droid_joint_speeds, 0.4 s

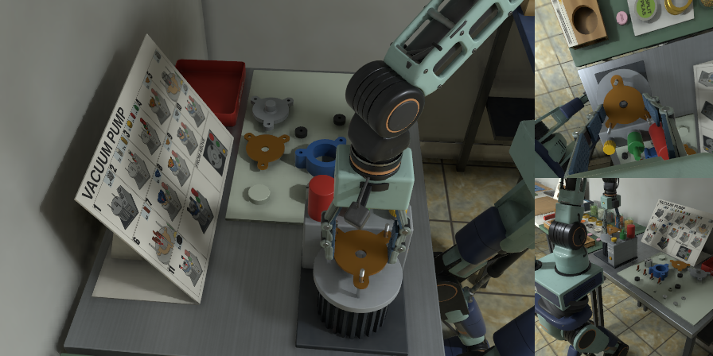R joints -9 18 12 113 -5 50 -56, 436 143 178, 0 0 -100, 98 -18 0, 78. Torso joints 351. Base. Camera 602 641 873, -4 -68 -73, -100 9 -2

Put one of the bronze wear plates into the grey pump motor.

[-0.01, 0.05, 0.00, 0.02, -0.02, -0.07, 0.01, 0.50, 0.000, 0.000, 0.000, 0.000]
